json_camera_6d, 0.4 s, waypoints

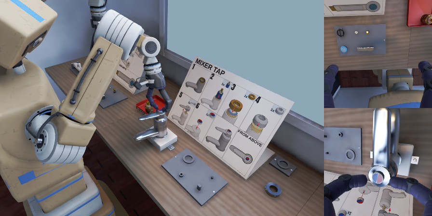R -6 10 847, 17 91 37, -61 -20 77, 31, tips 0 -24 130, 0 24 129. L -249 -252 982, 0 79 61, 64 48 -61, 126, tips 0 75 146, 0 -74 147. Base. Camera 677, 0 -79 -62
{"right": {"position": [-0.006, 0.010, 0.847], "rotation": [-0.775, 0.356, -0.522, -0.609, -0.200, 0.767], "gripper": 0.031, "thumb": [0.000, -0.024, 0.130], "index": [0.000, 0.024, 0.129]}, "left": {"position": [-0.249, -0.252, 0.982], "rotation": [0.772, -0.388, 0.504, 0.635, 0.477, -0.607], "gripper": 0.126, "thumb": [0.000, 0.075, 0.146], "index": [0.000, -0.074, 0.147]}, "base": [0.000, 0.000, 0.000]}

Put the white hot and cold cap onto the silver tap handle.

{"right": {"position": [-0.005, 0.004, 0.843], "rotation": [-0.774, 0.363, -0.520, -0.617, -0.242, 0.749], "gripper": 0.036, "thumb": [0.000, -0.024, 0.130], "index": [0.000, 0.027, 0.133]}, "left": {"position": [-0.249, -0.252, 0.982], "rotation": [0.772, -0.388, 0.504, 0.636, 0.477, -0.607], "gripper": 0.126, "thumb": [0.000, 0.075, 0.146], "index": [0.000, -0.074, 0.147]}, "base": [0.000, 0.000, 0.000]}
